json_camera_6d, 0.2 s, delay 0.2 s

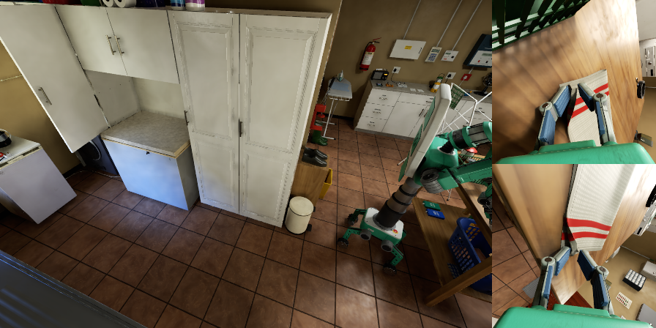R 1631 404 1316, 51 85 11, 56 -23 -79, 16. L 1903 213 1560, 61 76 21, 56 -23 -79, 17. Base. Camera 2028, 2 -78 -63
{"right": {"position": [1.631, 0.404, 1.316], "rotation": [0.651, -0.467, 0.598, 0.561, -0.235, -0.794], "gripper": 0.016}, "left": {"position": [1.903, 0.213, 1.560], "rotation": [0.554, -0.606, 0.570, 0.562, -0.233, -0.794], "gripper": 0.017}, "base": [0.000, 0.000, 0.000]}

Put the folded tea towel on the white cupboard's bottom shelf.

{"right": {"position": [1.619, 0.385, 1.301], "rotation": [0.655, -0.463, 0.597, 0.585, -0.191, -0.789], "gripper": 0.023}, "left": {"position": [1.896, 0.189, 1.551], "rotation": [0.559, -0.611, 0.561, 0.586, -0.187, -0.788], "gripper": 0.024}, "base": [0.000, 0.000, 0.000]}
